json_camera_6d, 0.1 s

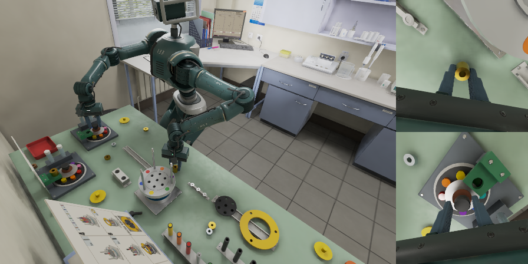R -540 -37 1032, -7 77 63, -97 9 -22, 37. L -104 163 911, -7 77 63, -98 -18 12, 25. Base. Camera 739, 7 -77 -63
{"right": {"position": [-0.540, -0.037, 1.032], "rotation": [0.227, 0.629, -0.744, -0.971, 0.091, -0.219], "gripper": 0.037}, "left": {"position": [-0.104, 0.163, 0.911], "rotation": [-0.201, 0.607, -0.769, -0.977, -0.178, 0.115], "gripper": 0.025}, "base": [0.000, 0.000, 0.000]}

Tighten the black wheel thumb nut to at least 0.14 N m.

{"right": {"position": [-0.540, -0.037, 1.032], "rotation": [0.621, 0.528, -0.579, -0.781, 0.353, -0.516], "gripper": 0.037}, "left": {"position": [-0.104, 0.163, 0.911], "rotation": [-0.200, 0.606, -0.770, -0.978, -0.177, 0.114], "gripper": 0.017}, "base": [0.000, 0.000, 0.000]}
